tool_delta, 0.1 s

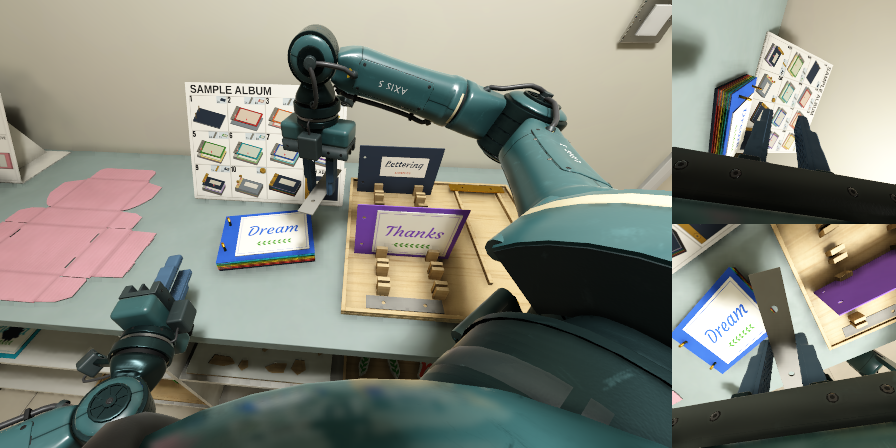R -27 297 410, 1 100 -1, 94 -1 -34, 27. L -263 370 273, -13 9 99, -8 -99 8, 26. Base. Head -36 44. Camera 486, 0 70 72, 100 0 0

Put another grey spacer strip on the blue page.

R488449513501500484490 L500500500 B500500500
